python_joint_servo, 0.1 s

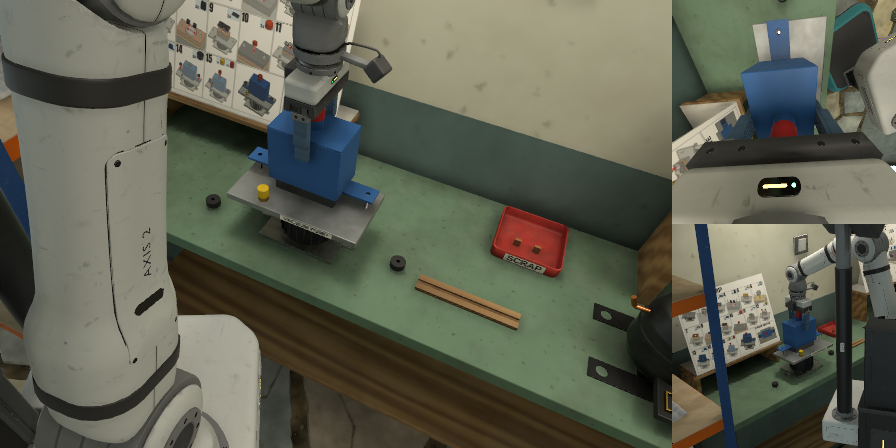R joints -65 11 108 0 61 -86, 253 411 200, 0 0 -100, -49 -87 0, 74. Torso joints 455. Base. Camera 206 -188 648, 11 68 -72, 99 -8 8
arm.servo_j([-1.132, 0.188, 1.892, -0.004, 1.061, -1.495])
arm.gripper.move(0.074)
torso.move(0.455)
base.move(0.000, 0.000, 0.000)

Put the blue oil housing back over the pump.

arm.servo_j([-1.133, 0.187, 1.897, -0.003, 1.058, -1.495])
arm.gripper.move(0.064)
